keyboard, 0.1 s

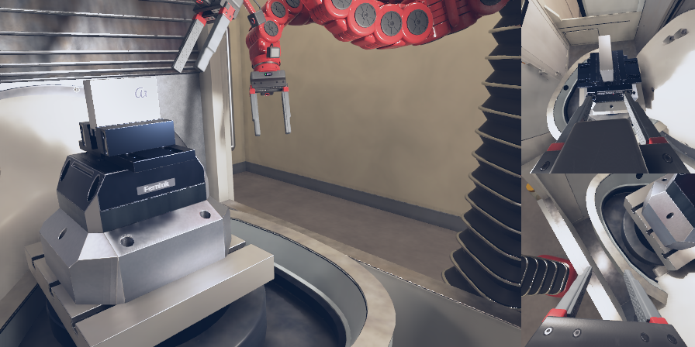R 24 149 850, 7 91 -42, -99 2 -11, 60. L -120 -3 649, -42 82 -40, -68 1 73, 60. Camera 432, -1 29 96, 100 3 0

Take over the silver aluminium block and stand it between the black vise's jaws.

esc
